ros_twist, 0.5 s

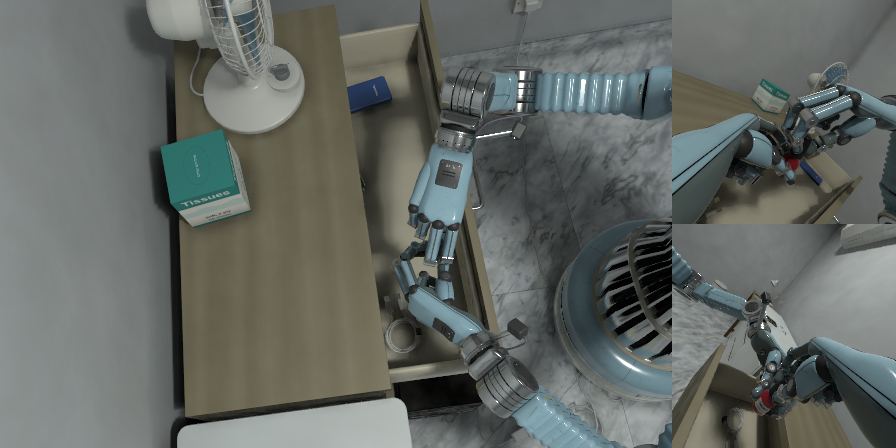R 609 -22 289, 14 12 -98, 37 92 17, 14, tips 17 74 127, 26 104 128, 7 105 128, -9 64 57, -22 62 51. L 614 -14 243, -42 -84 -33, -90 45 -1, 24, tips 16 -69 127, 25 -109 128, 6 -109 127, -9 -63 59, -21 -62 51. Camera 706 300 1269, 6 -36 -93, -99 12 -11

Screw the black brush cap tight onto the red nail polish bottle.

right_twist: {linear: {x: -0.002, y: 0.005, z: -0.001}, angular: {x: 0.01, y: 0.02, z: -1.39}}
right_gripper: {position: 0.001}
right_thumb: {thumb_x: 0.000, thumb_y: 0.000, thumb_z: 0.000}
right_index: {index_x: 0.000, index_y: 0.000, index_z: 0.000}
right_middle: {middle_x: 0.000, middle_y: 0.000, middle_z: 0.000}
right_ring: {ring_x: 0.000, ring_y: 0.000, ring_z: 0.000}
right_little: {little_x: 0.000, little_y: 0.000, little_z: 0.000}
left_twist: {linear: {x: -0.007, y: 0.000, z: 0.000}, angular: {x: -0.01, y: -0.01, z: 0.77}}
left_gripper: {position: 0.009}
left_thumb: {thumb_x: 0.000, thumb_y: 0.000, thumb_z: 0.000}
left_index: {index_x: 0.000, index_y: 0.000, index_z: 0.000}
left_middle: {middle_x: 0.000, middle_y: 0.000, middle_z: 0.000}
left_ring: {ring_x: 0.000, ring_y: 0.000, ring_z: 0.000}
left_little: {little_x: 0.000, little_y: 0.000, little_z: 0.000}
